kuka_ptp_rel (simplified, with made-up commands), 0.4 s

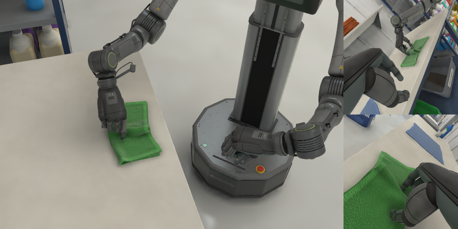R joints 35 19 75 43 -79 -38, 742 -270 22, 0 -1 -100, 71 71 0, 32, tips 18 22 148, 18 92 149, 7 52 87, -12 48 78, -26 47 70. L joints 45 18 68 73 -88 -75, 749 142 139, 18 -34 -92, 0 94 -34, 14, tips 18 -34 148, 18 -78 149, 8 -52 88, -12 -48 78, -25 -47 71. Torso joints 860. Camera 1467 323 1120, -59 -32 -74, -48 87 1

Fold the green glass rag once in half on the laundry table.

R: PTP_REL {A1 0.62, A2 0.76, A3 2.49, A4 0.39, A5 -2.40, A6 1.98}
R: GRIP(31.3)
L: PTP_REL {A1 -0.06, A2 0.01, A3 0.17, A4 0.01, A5 -0.02, A6 0.08}
L: GRIP(14.2)
